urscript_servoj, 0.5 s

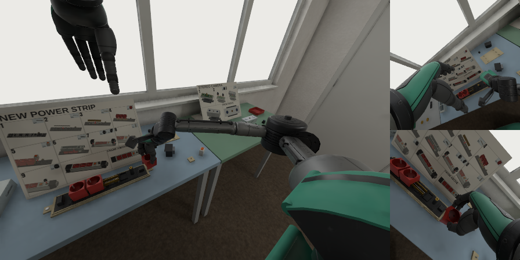R joints 86 55 -84 112 55 -62 52, 544 -140 108, -1 4 -100, 98 22 0, 38, tips 15 20 124, 24 73 125, 6 73 125, -10 42 56, -22 41 51. L joints 113 3 -60 81 61 -112 66, 492 -74 424, 0 0 -100, -100 0 0, 96, tips 15 12 123, 21 -106 124, 4 -106 125, -13 -107 122, -28 -104 102. Torso joints 219. Base. Camera 144 -53 508, 66 -51 -55, -57 -82 9
servoj([1.4962, 0.9575, -1.4630, 1.9509, 0.9544, -1.0749, 0.9108]) # right
rq_move(155) # right
set_thumb([0.015, 0.020, 0.124]) # right
set_index([0.024, 0.073, 0.125]) # right
set_middle([0.006, 0.073, 0.125]) # right
set_ring([-0.010, 0.042, 0.056]) # right
set_little([-0.022, 0.041, 0.051]) # right
servoj([1.9684, 0.0587, -1.0425, 1.4218, 1.0607, -1.9629, 1.1504]) # left
rq_move(0) # left
set_thumb([0.015, 0.012, 0.123]) # left
set_index([0.021, -0.106, 0.124]) # left
set_middle([0.004, -0.106, 0.125]) # left
set_ring([-0.013, -0.107, 0.122]) # left
set_little([-0.028, -0.104, 0.102]) # left
set_torso([0.219])
set_base([0.000, 0.000, 0.0000])

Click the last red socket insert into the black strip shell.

servoj([1.5520, 0.5767, -1.4746, 1.7637, 0.8592, -1.2678, 1.2227]) # right
rq_move(195) # right
set_thumb([0.016, 0.041, 0.119]) # right
set_index([0.023, 0.063, 0.123]) # right
set_middle([0.006, 0.061, 0.122]) # right
set_ring([-0.011, 0.043, 0.056]) # right
set_little([-0.021, 0.042, 0.051]) # right
servoj([1.9693, 0.0585, -1.0416, 1.4218, 1.0611, -1.9634, 1.1506]) # left
set_base([0.000, 0.000, -0.0004])
